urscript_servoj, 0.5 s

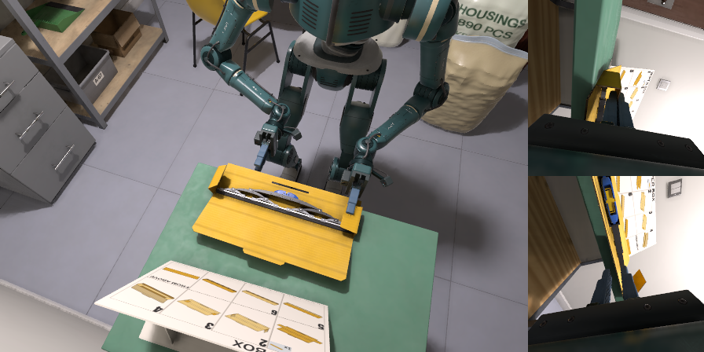R joints 12 33 -74 103 -74 -71 15, 424 -117 1, 100 0 0, 0 0 100, 18. L joints -7 20 -28 104 -79 -31 4, 500 178 33, 100 0 0, 0 0 100, 1. Torso joints 384. Base. Camera 906 110 871, -45 -20 -87, -34 94 -4
servoj([0.2058, 0.5765, -1.2830, 1.8043, -1.2923, -1.2318, 0.2685]) # right
rq_move(214) # right
servoj([-0.1199, 0.3520, -0.4915, 1.8123, -1.3744, -0.5393, 0.0629]) # left
rq_move(252) # left
set_torso([0.384])
set_base([0.000, 0.000, 0.0000])

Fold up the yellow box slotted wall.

servoj([0.2317, 0.5715, -1.2783, 1.7840, -1.2711, -1.2152, 0.2739]) # right
rq_move(221) # right
servoj([-0.1198, 0.3535, -0.4913, 1.8131, -1.3686, -0.5371, 0.0594]) # left
rq_move(255) # left
